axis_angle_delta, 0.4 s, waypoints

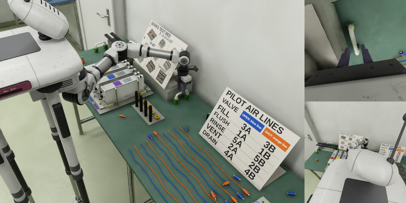R 852 -48 94, 0 1 -100, 1 -100 -1, 34. Base. Camera -15 -1045 1082, 42 64 -64, 84 -55 1

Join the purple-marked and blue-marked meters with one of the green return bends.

position: 0.0 0.0 -2.4
base: 0.0 0.0 0.0
